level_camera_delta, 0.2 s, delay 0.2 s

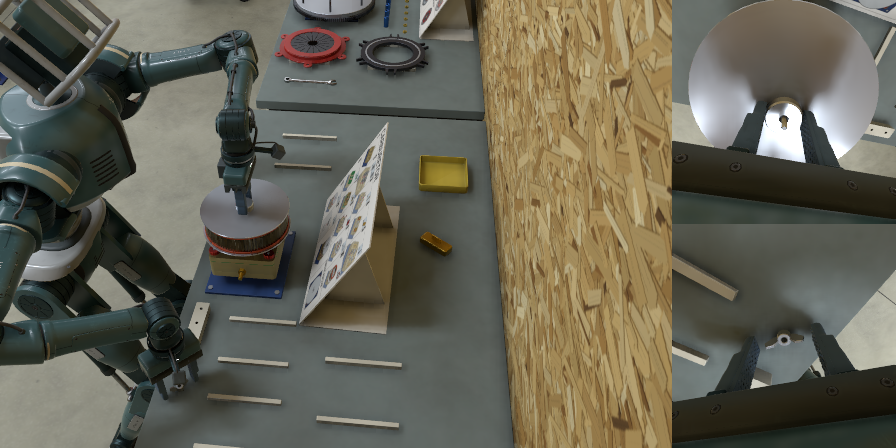R -333 1182 789, 0 100 0, -79 0 -62, 58. L -216 1006 1145, 0 100 0, -10 0 -99, 38. Base. Camera 2019, -1 68 73, 100 1 0

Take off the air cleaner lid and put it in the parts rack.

R499466500500500500500 L500489499500500500463 B500500500
